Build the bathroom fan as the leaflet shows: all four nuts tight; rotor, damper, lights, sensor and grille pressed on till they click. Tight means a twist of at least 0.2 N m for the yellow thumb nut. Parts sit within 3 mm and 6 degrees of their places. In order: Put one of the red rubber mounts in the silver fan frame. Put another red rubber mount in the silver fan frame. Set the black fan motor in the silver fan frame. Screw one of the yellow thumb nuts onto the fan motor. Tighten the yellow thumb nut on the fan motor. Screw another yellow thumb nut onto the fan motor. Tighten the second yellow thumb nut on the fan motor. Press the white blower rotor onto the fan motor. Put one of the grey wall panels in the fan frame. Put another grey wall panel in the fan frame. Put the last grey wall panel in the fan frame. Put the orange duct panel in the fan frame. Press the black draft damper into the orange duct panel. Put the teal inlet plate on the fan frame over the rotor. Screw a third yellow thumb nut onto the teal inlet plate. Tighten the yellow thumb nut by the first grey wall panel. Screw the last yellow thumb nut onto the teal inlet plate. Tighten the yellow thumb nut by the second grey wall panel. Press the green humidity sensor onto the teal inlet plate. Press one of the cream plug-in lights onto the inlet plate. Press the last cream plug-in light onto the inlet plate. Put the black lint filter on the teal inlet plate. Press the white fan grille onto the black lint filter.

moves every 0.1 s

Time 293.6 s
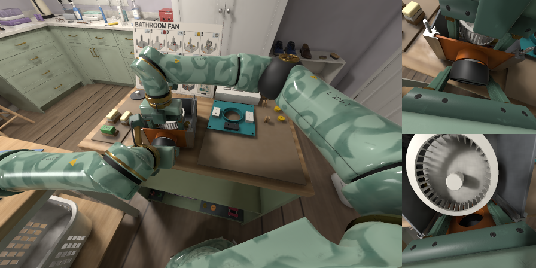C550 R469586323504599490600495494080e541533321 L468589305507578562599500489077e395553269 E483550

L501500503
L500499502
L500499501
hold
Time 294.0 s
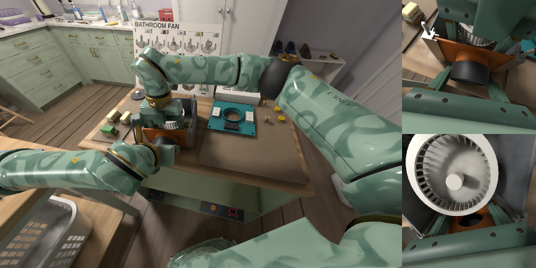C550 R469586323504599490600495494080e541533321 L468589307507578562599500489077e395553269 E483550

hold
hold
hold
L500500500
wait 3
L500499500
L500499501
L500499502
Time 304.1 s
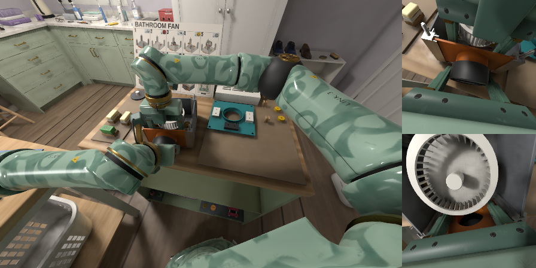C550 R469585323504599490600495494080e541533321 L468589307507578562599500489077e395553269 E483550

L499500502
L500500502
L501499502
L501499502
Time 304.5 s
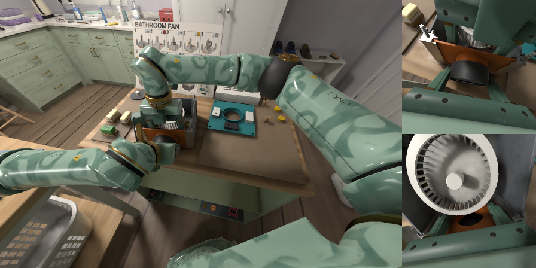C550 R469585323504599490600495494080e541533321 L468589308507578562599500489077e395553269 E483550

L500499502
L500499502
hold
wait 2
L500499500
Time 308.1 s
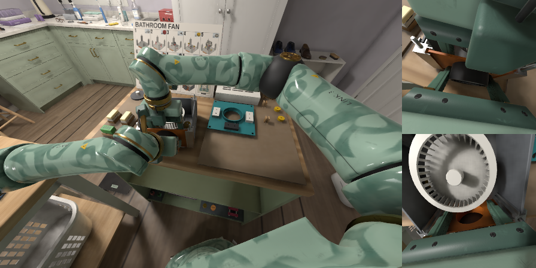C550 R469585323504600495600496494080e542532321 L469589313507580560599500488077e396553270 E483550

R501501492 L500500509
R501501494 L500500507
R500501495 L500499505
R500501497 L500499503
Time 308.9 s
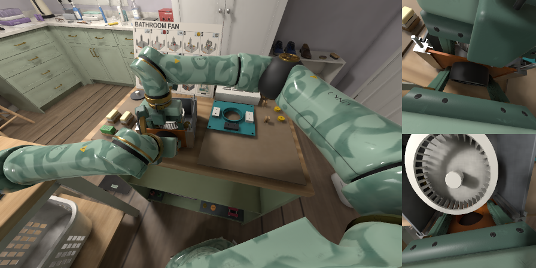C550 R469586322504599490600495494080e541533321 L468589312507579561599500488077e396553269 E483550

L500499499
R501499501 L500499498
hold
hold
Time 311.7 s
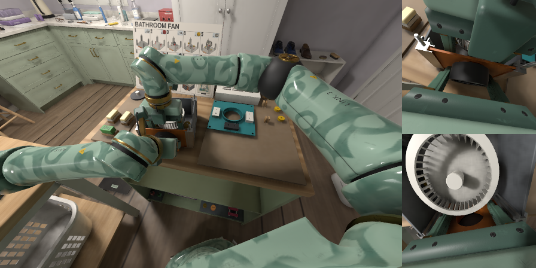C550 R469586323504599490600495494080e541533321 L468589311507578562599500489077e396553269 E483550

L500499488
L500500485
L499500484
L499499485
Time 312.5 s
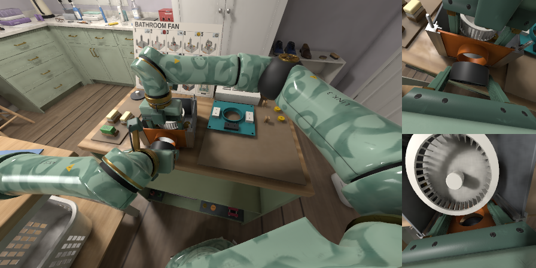C550 R469586323504599490600495494080e541533321 L468589303507578562599500489077e395553268 E483550

L500499507
L501499509
L501499508
L500499506
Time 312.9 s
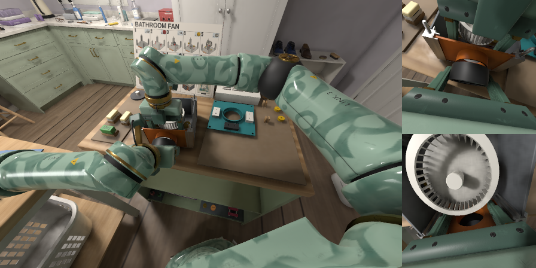C550 R469586323504599490600495494080e541533321 L468589306507578562599500489077e395553269 E483550

hold
hold
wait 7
L501500500
hold
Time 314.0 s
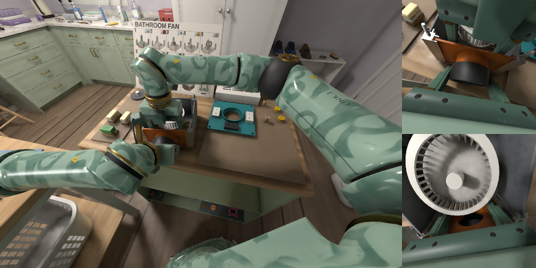C550 R469586323504599490600495494080e541533321 L468589307507578562599500489077e395553269 E483550

L501500501
hold
L501499502
L500499502
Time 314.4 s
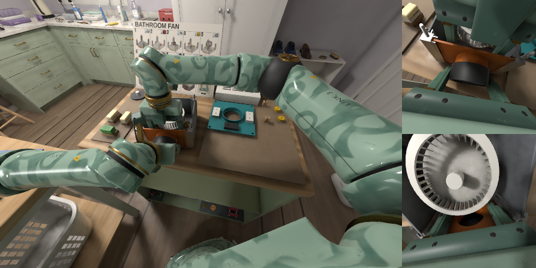C550 R469586323504599490600495494080e541533321 L468589308507578562599500489077e395554269 E483550

L500499503
L500499503
L500499502
L500500501
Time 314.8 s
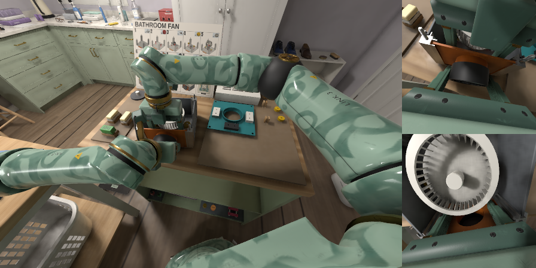C550 R469586323504599490600495494080e541533321 L468589309507578562599500489077e395554269 E483550

L500500501
hold
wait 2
L500499501
L500499502
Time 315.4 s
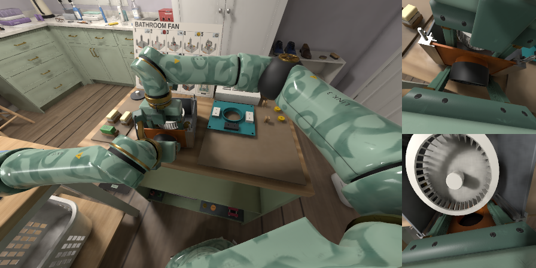C550 R469586323504599490600495494080e541533321 L468589310507578562599500489077e395554269 E483550

L501500504
L501500504
L501499504
L500499503
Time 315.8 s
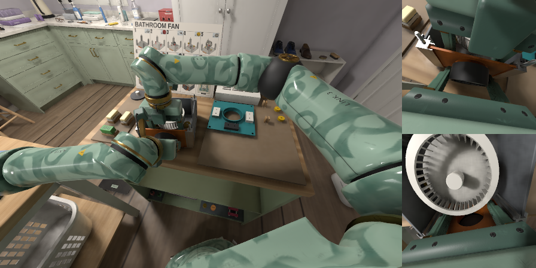C550 R469586323504599490600495494080e541533321 L468589311507578562599500489077e396554269 E483550

L500499503
L500500502500500500514
L500499501500500500510
hold
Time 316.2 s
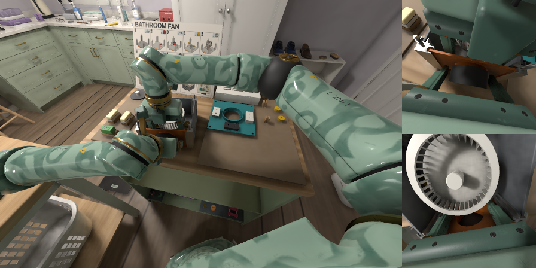C550 R469586323504599490600495494080e541533321 L468589312507578562599500489091e396554269 E483550

hold
hold
hold
L500500497
L500499494
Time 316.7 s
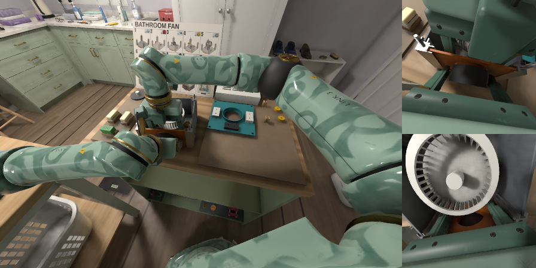C550 R469586323504599490600495494080e541533321 L468589312507578562599500489087e396554269 E483550

L500499490
L499498488
L499498486
L499498486
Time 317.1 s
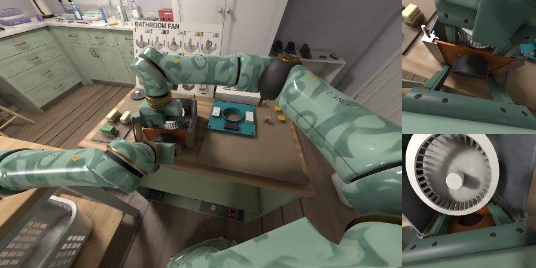C550 R469586323504599490600495494080e541533321 L468588307507578562599500489087e395553269 E483550

L500499489
L500499492
hold
L500499498
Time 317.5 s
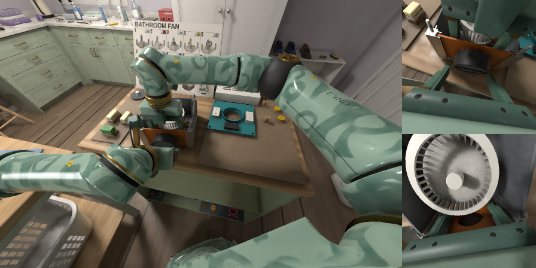C550 R469586323504599490600495494080e541533321 L468588304507578562599500489087e394553268 E483550

hold
L500500499500500500479
hold
hold
L501499500
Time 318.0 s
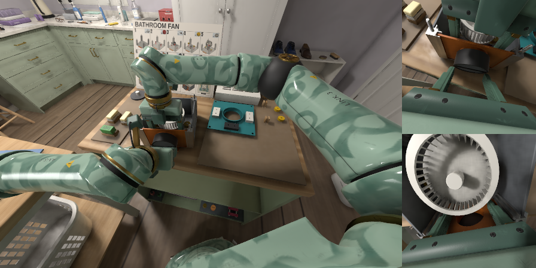C550 R469586323504599490600495494080e541533321 L468588304507578562599500489066e394553268 E483550

hold
hold
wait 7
L500500501
R500499498 L501500502
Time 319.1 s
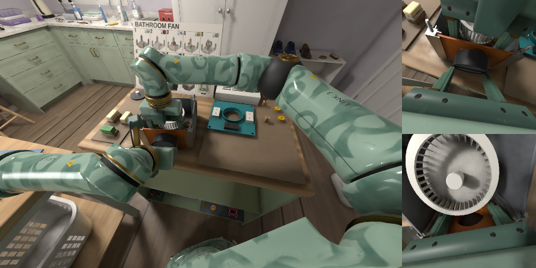C550 R469586323504599490600495494080e541533321 L468588304507578562599500489066e395553269 E483550

L501499503
R500499498 L501499502
L500499502
R500500498 L500500502
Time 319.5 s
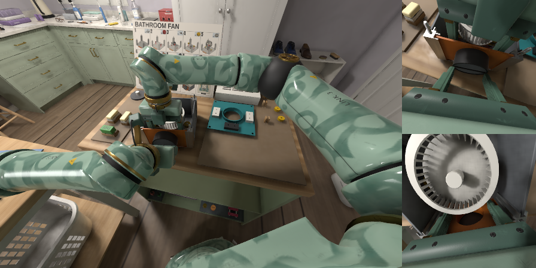C550 R469586322504599490600495494080e541533321 L468588305507578562599500489066e395553269 E483550

R500500497 L500500503
R500500496 L501500504
R500500495 L500499505
R500500493 L500499506
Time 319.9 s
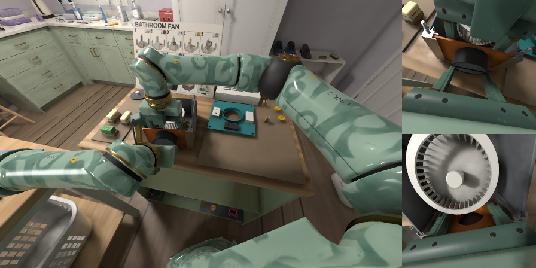C550 R469586322504600491600495494080e541533321 L468588306507579561599500488066e395553269 E483550

R500500492 L499499508
R500500491 L499499509
R500500490 L499499511
R499500489 L499499512
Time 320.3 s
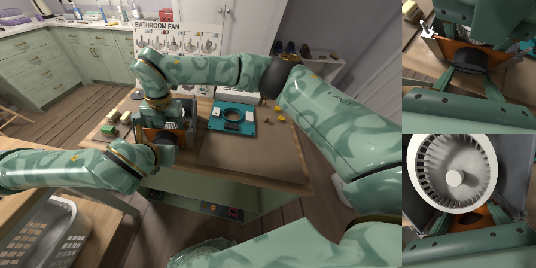C550 R469586322504600493600496494080e542532321 L469588306508580560599500488066e395553269 E483550

R499500488 L499499513
Re499507500
Le501499501
hold
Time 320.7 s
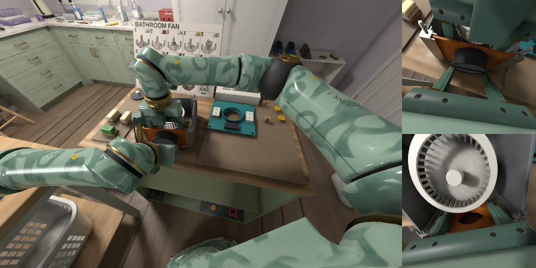C550 R469585322504600494600496494080e542533321 L469588306508580559599500487066e395552269 E483550

hold
R499501486 L499499515
R499501485 L499499516
R499501484 L499499518
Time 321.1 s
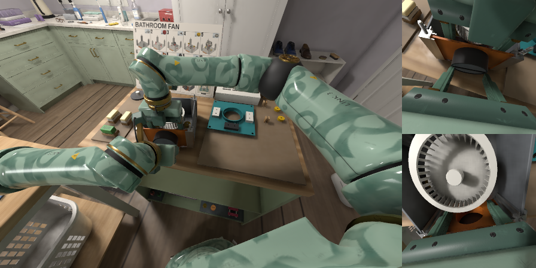C550 R469585323504600495600496494080e542533321 L469589306508580559599500487066e395552269 E483550

R499501483 L499499519
R500500500500500500500 L500500500500500500500
hold
L501501501
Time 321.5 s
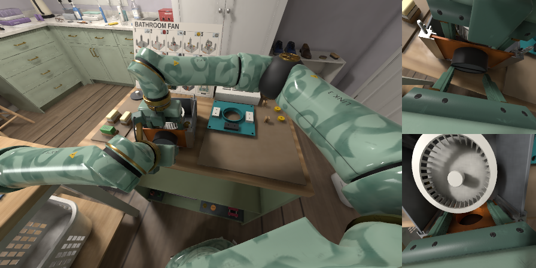C550 R469585323504600497600496495080e541532321 L468588305508581558599500486066e395552269 E483550

hold
hold
R501500500
R501499501 L500500500
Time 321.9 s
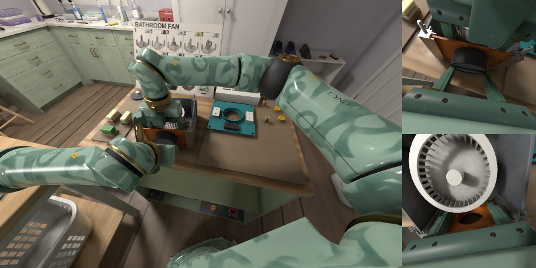C550 R469585322504600496600496494080e542533321 L469589306508581558599500487066e395552269 E483550

R501499502
R500499503 L500500498
L501500498500500500522
L501500498
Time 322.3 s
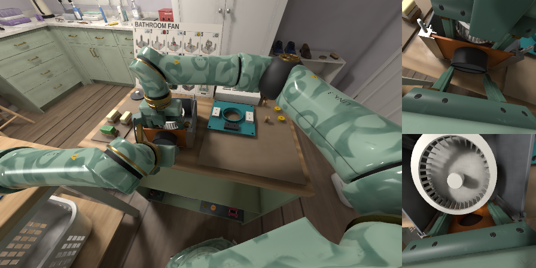C550 R469585323504600495600496494080e542533321 L469589305508581559599500487081e395552269 E483550

hold
hold
hold
L500499499
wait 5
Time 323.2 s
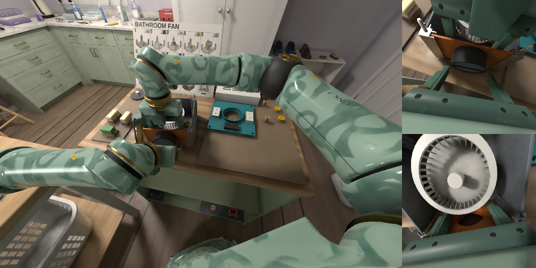C550 R469585323504600495600496494080e542533321 L469589305508581558599500487088e395552269 E483550

R500499501
hold
hold
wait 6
R501497500 L499500502
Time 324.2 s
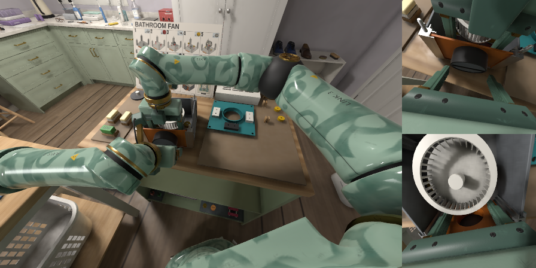C550 R469585324504600495600496494080e541532321 L469589305508581558599500487088e395552269 E483550

R501493500 L498500505
R500487500 L498500508
R500482501 L499500510
R500479501 L500500509
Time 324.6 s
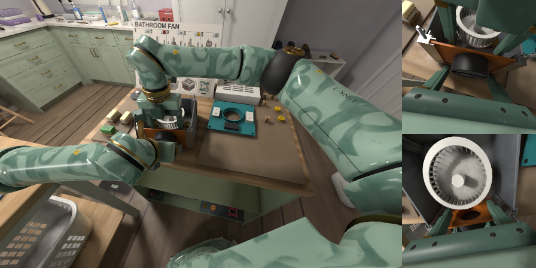C550 R469579324504600495600496494080e542529321 L468589309508581558599500487088e395552269 E483550

R500478501 L501499507
R500476501 L501499504
R500476500
R500477500
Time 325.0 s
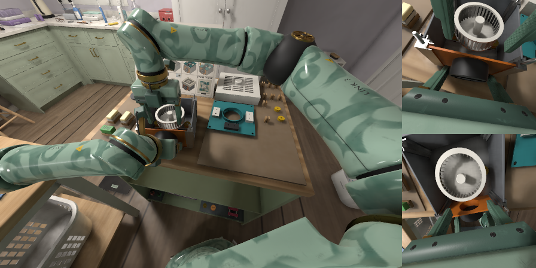C550 R469570325504600495600496494080e541523320 L468589310508581558599500487088e395553269 E483550

R501479501
R501485500
R501490500
hold
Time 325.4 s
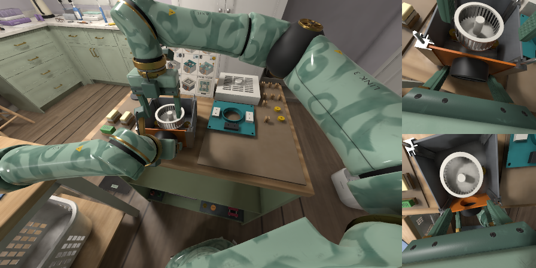C550 R469564325504600495600496494080e541519319 L468589310508581558599500487088e395553269 E483550

hold
hold
L500499499500500500496
hold
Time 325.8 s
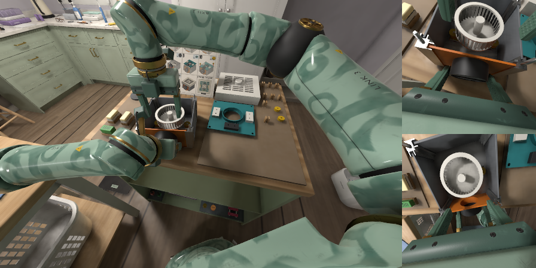C550 R469564325504600495600496494080e541519319 L468589310508581558599500487084e395553269 E483550

L500499499500500500496
hold
L500500500500500500496
hold
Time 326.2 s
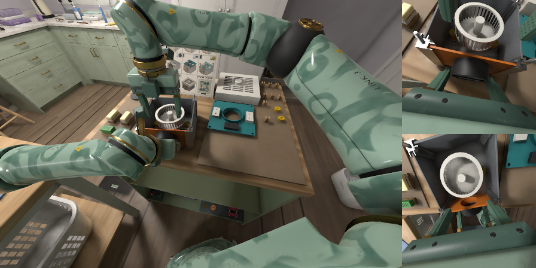C550 R469564325504600495600496494080e541519319 L468589310508581558599500487077e395552269 E483550

L500500500500500500496
hold
L500500500500500500496
L500500500500500500505
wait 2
L500500499
L500501498
L500500497
R500499499 L500500496
hold
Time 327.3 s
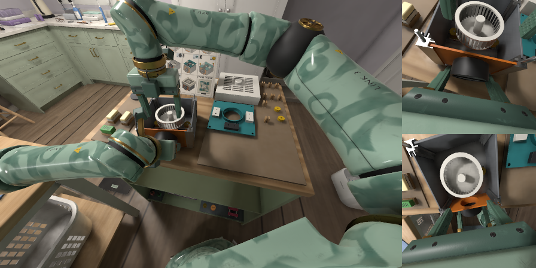C550 R469564325504600495600496494080e541519319 L468589309508581558599500487077e395553269 E483550

hold
hold
R500503499 L501499497500500500490
R500507499 L500499494
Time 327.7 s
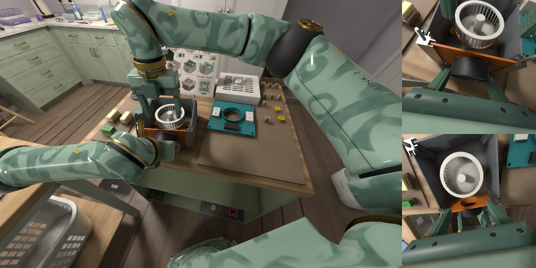C550 R469565325504600495600496494080e541519319 L468589309508581558599500487077e395553269 E483550

R500513498 L500500490
R500517498 L499500487
R500520497 L499500485
R500521497 L499500485
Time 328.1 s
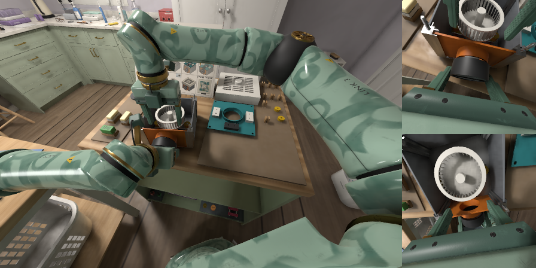C550 R469573324504600495600495494080e541523320 L468589303508581558599500487077e394552268 E483550

R500522497 L499500488
R499521498 L500499492
R500520498 L500499497
R500519498 L500500502
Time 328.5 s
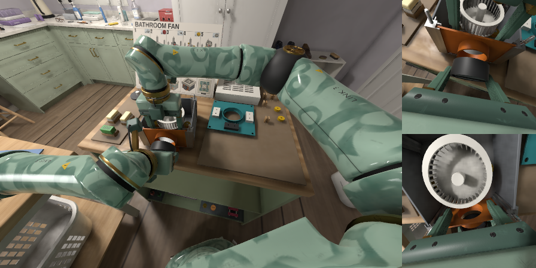C550 R469582323504600495600496494080e541529321 L467589301508581558599500487077e394552268 E483550

R501514498 L501500506
R500509499 L501499507
R500504499 L501499507
R500501499 L501499505
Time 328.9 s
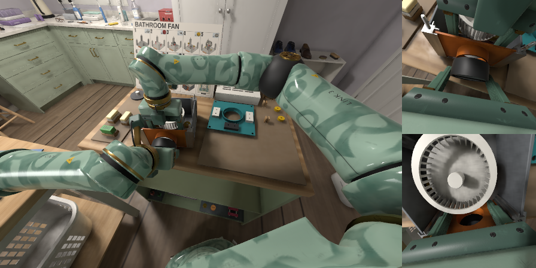C550 R469585323504600495600496494080e541532321 L468589304508581558599500487077e394552268 E483550

hold
L500499500
hold
hold
L500500500
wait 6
L501499500
L501499501
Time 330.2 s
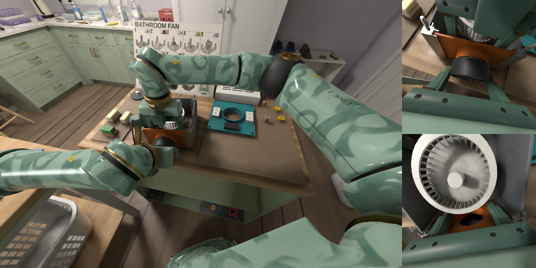C550 R469585323504600495600496494080e542532321 L468589304508581558599500487077e394552268 E483550

L500499502
L500499503
L501499503
L501498503
